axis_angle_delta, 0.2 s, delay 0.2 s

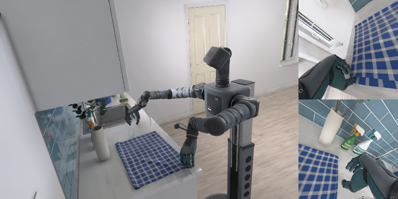R 539 -325 133, 8 -3 -100, 94 -34 8, 34, tips 15 22 124, 21 72 126, 4 71 125, -13 72 122, -28 73 109. L 369 94 21, -1 8 -100, -83 -55 -4, 16, tips 15 -31 124, 21 -62 125, 4 -63 125, -13 -63 121, -27 -65 109. Camera 752 790 673, -29 -90 -32, -93 34 -13

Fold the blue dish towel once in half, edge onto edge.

right position: -0.1 0.0 0.0; gripper: 3.4; thumb: 0.0 0.0 0.0; index: 0.0 0.1 0.0; middle: 0.0 0.0 0.0; ring: 0.0 0.0 0.0; little: 0.0 0.0 0.1
left position: 0.0 0.0 -1.0; thumb: 0.0 -0.1 0.0; index: 0.0 0.0 0.0; middle: 0.0 0.0 0.0; ring: 0.0 0.0 0.0; little: 0.0 0.0 0.0
